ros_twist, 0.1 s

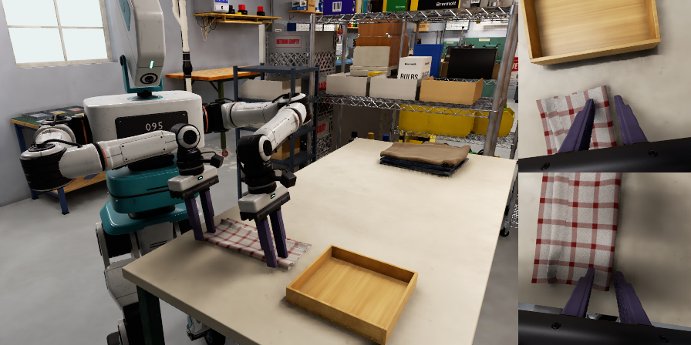R 373 52 22, 13 9 -99, 43 -90 -2, 35. L 571 155 23, 18 12 -98, 43 -90 -3, 34. Base. Camera 1203 -226 499, -83 44 -34, 48 88 -2

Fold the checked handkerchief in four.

right_twist: {linear: {x: -0.003, y: -0.002, z: -0.017}, angular: {x: 0.00, y: 0.00, z: 0.00}}
right_gripper: {position: 0.035}
left_twist: {linear: {x: -0.005, y: 0.010, z: -0.019}, angular: {x: 0.00, y: 0.00, z: 0.00}}
left_gripper: {position: 0.034}
cmd_vel: {linear: {x: 0.000, y: 0.000}, angular: {z: 0.00}}
